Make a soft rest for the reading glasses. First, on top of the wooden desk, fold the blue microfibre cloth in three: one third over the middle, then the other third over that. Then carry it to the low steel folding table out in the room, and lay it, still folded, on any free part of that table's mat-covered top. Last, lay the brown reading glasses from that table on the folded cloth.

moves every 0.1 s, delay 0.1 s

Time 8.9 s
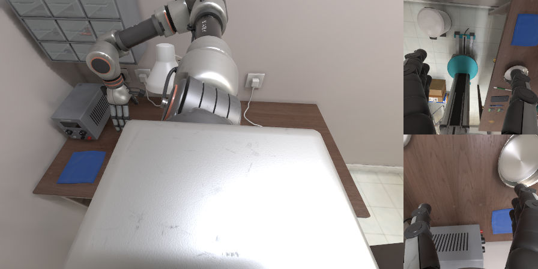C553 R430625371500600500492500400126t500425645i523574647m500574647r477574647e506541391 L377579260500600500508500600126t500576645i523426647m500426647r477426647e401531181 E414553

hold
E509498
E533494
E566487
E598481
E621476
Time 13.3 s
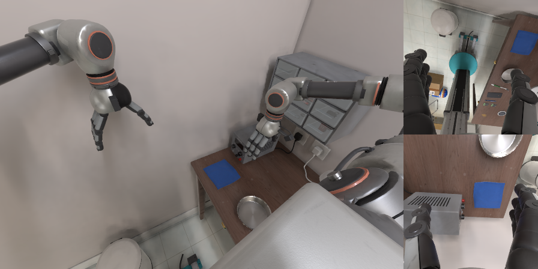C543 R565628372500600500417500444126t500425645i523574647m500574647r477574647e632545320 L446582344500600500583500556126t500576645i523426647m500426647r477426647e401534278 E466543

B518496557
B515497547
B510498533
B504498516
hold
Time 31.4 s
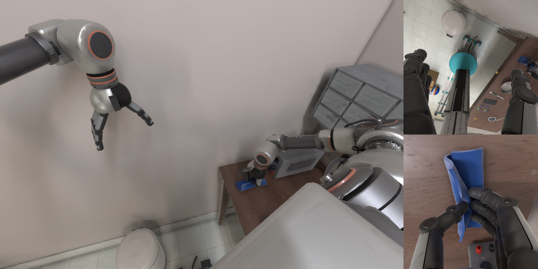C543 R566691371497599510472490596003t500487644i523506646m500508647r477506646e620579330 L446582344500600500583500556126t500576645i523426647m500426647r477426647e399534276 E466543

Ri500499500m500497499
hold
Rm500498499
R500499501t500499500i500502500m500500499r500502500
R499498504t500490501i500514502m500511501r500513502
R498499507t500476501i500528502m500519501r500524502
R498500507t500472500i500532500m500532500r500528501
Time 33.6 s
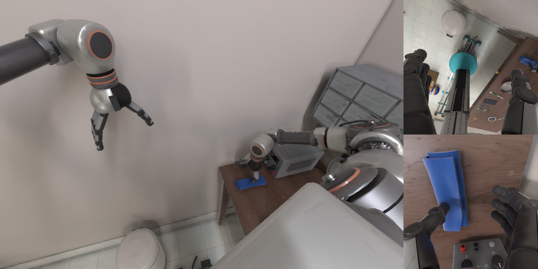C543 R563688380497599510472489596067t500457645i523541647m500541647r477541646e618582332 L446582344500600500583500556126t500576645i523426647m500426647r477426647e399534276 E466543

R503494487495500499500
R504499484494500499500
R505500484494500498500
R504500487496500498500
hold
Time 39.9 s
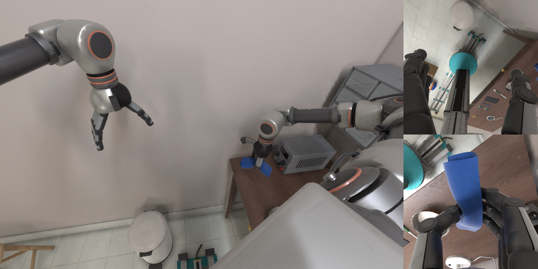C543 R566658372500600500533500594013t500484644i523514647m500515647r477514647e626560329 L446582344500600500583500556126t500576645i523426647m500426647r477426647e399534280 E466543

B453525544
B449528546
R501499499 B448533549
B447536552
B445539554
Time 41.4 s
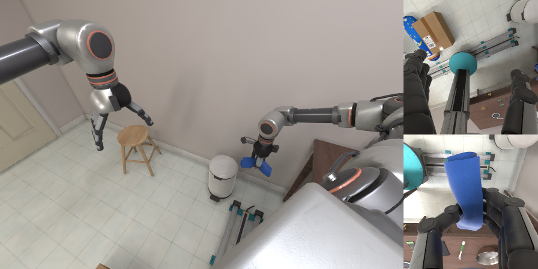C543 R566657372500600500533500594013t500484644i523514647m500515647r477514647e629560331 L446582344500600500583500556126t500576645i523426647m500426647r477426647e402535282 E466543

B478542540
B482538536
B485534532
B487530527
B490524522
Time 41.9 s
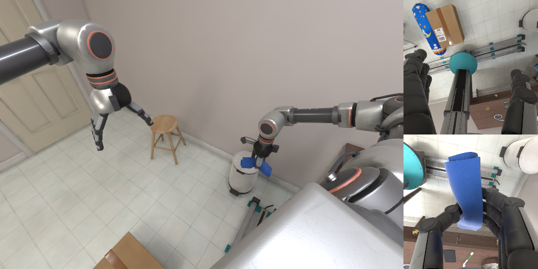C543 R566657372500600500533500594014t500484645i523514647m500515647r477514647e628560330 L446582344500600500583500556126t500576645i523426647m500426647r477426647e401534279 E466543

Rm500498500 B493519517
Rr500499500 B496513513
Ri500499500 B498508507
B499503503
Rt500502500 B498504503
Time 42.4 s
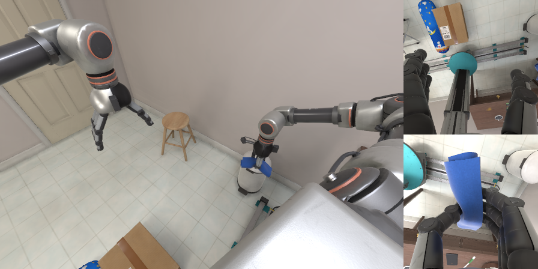C543 R566657372500600500533500594013t500484645i523513647m500514647r477513647e626560330 L446582344500600500583500556126t500576645i523426647m500426647r477426647e399534277 E466543

B497509508
Rt500502499 B495515513
Ri500499500r500499500 B494521518
B493527522
B491532527
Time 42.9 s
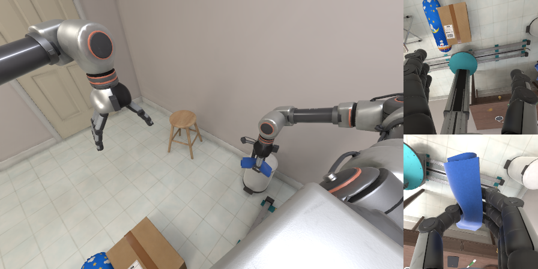C543 R566658372500600500533500594012t500485645i523513647m500514647r477512647e625560329 L446582344500600500583500556126t500576645i523426647m500426647r477426647e399534276 E466543

B490537531
B490543534
B490548538
B490553542
B492557545
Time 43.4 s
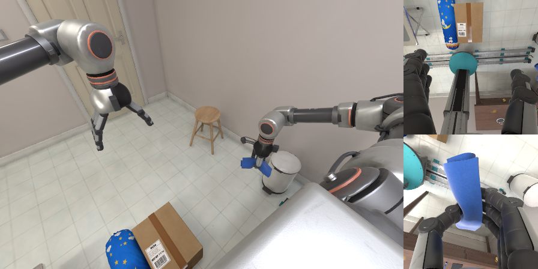C543 R565658372500600500533500594012t500485645i523512647m500514647r477512647e629560329 L445582344500600500583500556126t500576645i523426647m500426647r477426647e401534280 E466543

B494561547
B495564549
B497566550
B500568552
B503570553
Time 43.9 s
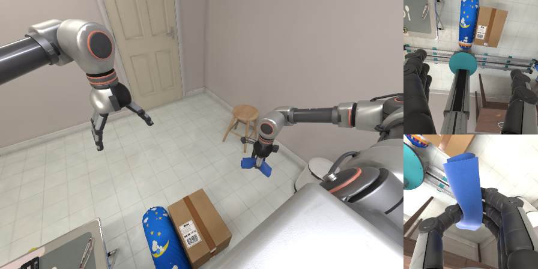C543 R566658372500600500533500594012t500485645i523512647m500514647r477512647e630560329 L446582344500600500583500556126t500576645i523426647m500426647r477426647e403534280 E466543

B506571553
B509570553
B511569553
B514566552
B517563550
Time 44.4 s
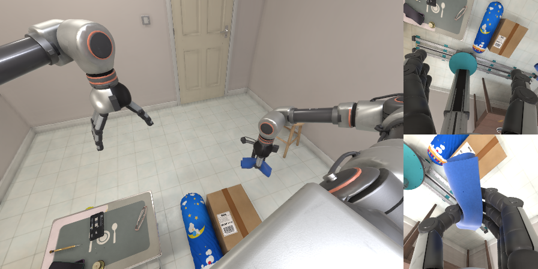C543 R566658372500600500533500594012t500485645i523512647m500514647r477512647e631560328 L446582344500600500583500556126t500576645i523426647m500426647r477426647e404534280 E466543

B518560548
B519556546
B519552543
B520547540
B520541537
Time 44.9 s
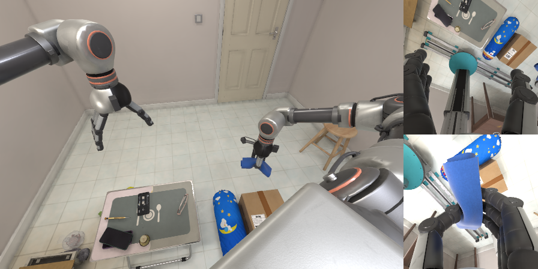C543 R566657372500600500533500594012t500485645i523512647m500514647r477512647e630560328 L446582344500600500583500556126t500576645i523426647m500426647r477426647e403534278 E466543

B518537533
B517532529
B515526525
B512521521
B510516516
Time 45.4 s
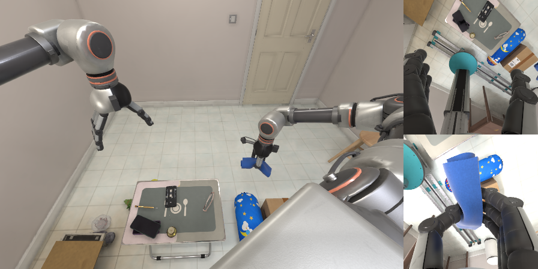C543 R566657372500600500533500594012t500485645i523512647m500514647r477512647e628560328 L446582344500600500583500556126t500576645i523426647m500426647r477426647e401534277 E466543

B508511511
B504506506
hold
hold
hold
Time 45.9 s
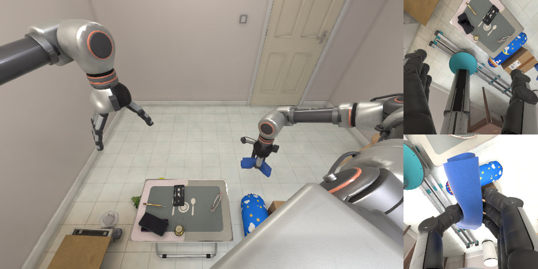C543 R566658372500600500533500594012t500485645i523512647m500514647r477512647e626560329 L446582344500600500583500556126t500576645i523426647m500426647r477426647e399534276 E466543

hold
R499504500e500504500 L498504501e500504500
R499510500e500510500 L498511500e500510500
R500516500e500517500 L500517500e500517500
R500522501e500522500 L501521500e500521500
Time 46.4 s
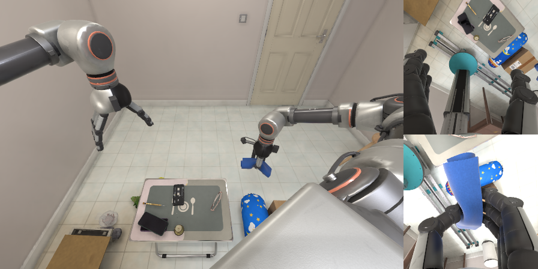C543 R566658372500600500533500594012t500485645i523512647m500514647r477512647e626559329 L446583344500600500583500556126t500576645i523426647m500426647r477426647e399533277 E466543

R501527500e499525501 L501526500e499524500
R500525500e499523501 L500526500e499524500
R499523500e500522500 L499523500e500522500
R500522500e500522500 L499522500e500522500
R501522500e500522500 L500522500e500522500
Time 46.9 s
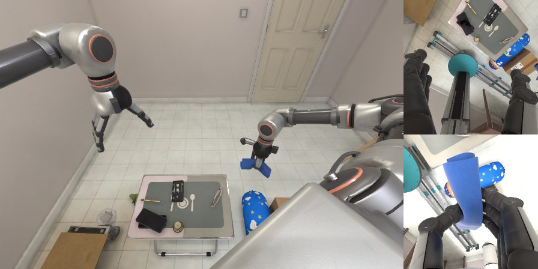C543 R566659372500600500533500594012t500485645i523512647m500514647r477512647e625560330 L446584344500600500583500556126t500576645i523426647m500426647r477426647e399534276 E466543

R500520500e500521500 L501520500e500521500
R500519500e500520500 L501519500e500520500
R500520500e500520500 L500520500e500520500
R500520500e500520500 L500520500e500520500
R500517500e500518500 L500517500e500518500
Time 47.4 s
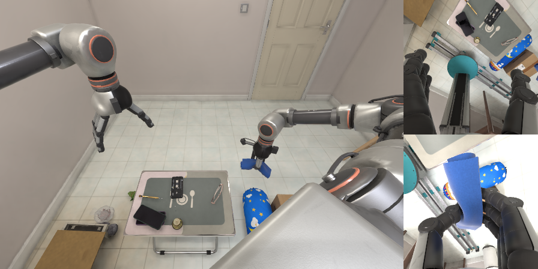C543 R566659372500600500533500594012t500485645i523512647m500514647r477512647e625560330 L446584344500600500583500556126t500576645i523426647m500426647r477426647e399534277 E466543

R500512500e501514500 L500513500e500515499
R500506500e501508500 Le500510499
hold
hold
hold
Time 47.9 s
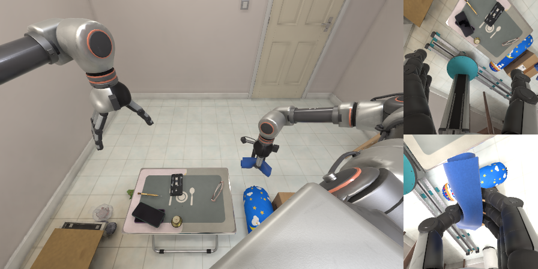C543 R566657372500600500533500594012t500485645i523512647m500514647r477512647e625560329 L446582344500600500583500556126t500576645i523426647m500426647r477426647e399535276 E466543

hold
R494505500500504500500
R487509499500508500500
R481514499500511500500
R477518499500515500500
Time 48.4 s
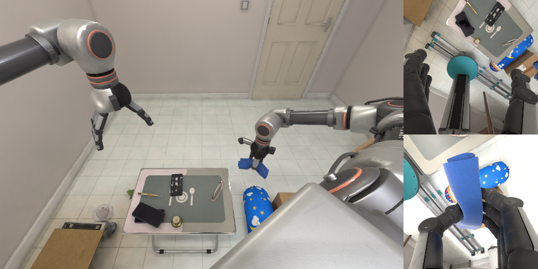C543 R562660372500600500541500591012t500485645i523512647m500514647r477512647e624563330 L446582344500600500583500556126t500576645i523426647m500426647r477426647e399535277 E466543

R474520498500517500500
R471520498500517500500
R471520498500518499500
R472521498500518499500
R471521498501518500500
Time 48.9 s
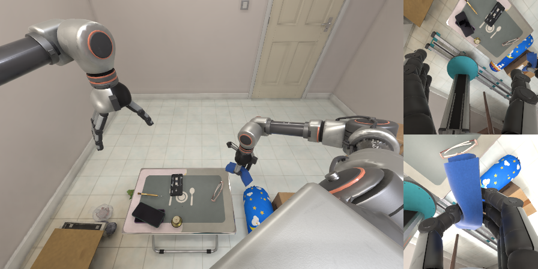C543 R547671371500600499569500572012t500485645i523512647m500514647r477512647e616581334 L446582344500600500583500556126t500576645i523426647m500426647r477426647e399535277 E466543

R471521498501518500500
R472521497500517500500
R472520498501517500500
R471520498501518500500
R471521498500518500500
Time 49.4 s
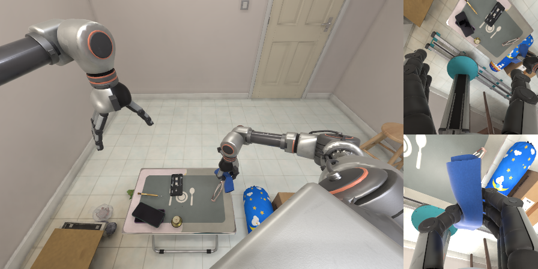C543 R531683370500600500589500545012t500485645i523512647m500514647r477512647e603597337 L446582344500600500583500556126t500576645i523426647m500426647r477426647e399535277 E466543

R472521498500518500500
R472520498501518500500
R471520498501517500500
R471520498501517500500
R472521498501518500500
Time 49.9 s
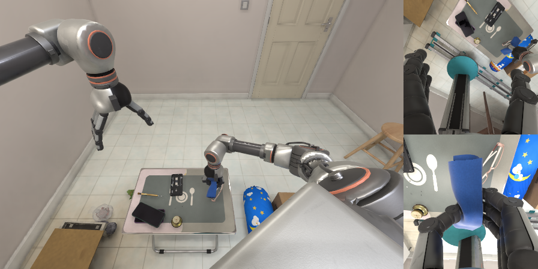C543 R514695369500600499599500512012t500485645i523512647m500514647r477512647e588610337 L446582344500600500583500556126t500576645i523426647m500426647r477426647e399535277 E466543

R472521498500518500500
R474519498500516500500
R477516498501515500500
R482512499501512500500
R487509499501507500500
